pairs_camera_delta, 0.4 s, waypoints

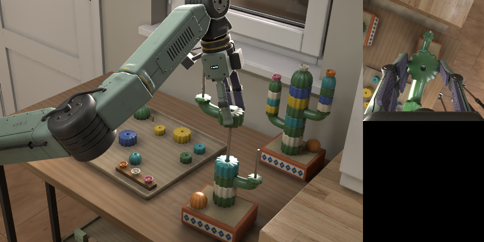R 109 -24 1137, 23 88 41, -31 47 -83, 54. Base. Camera 860, 3 -86 -50

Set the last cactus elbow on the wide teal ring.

position x=-1 y=+31 z=+18 rotation rx=+0.0 ry=-0.1 rz=+0.0 grip=-11
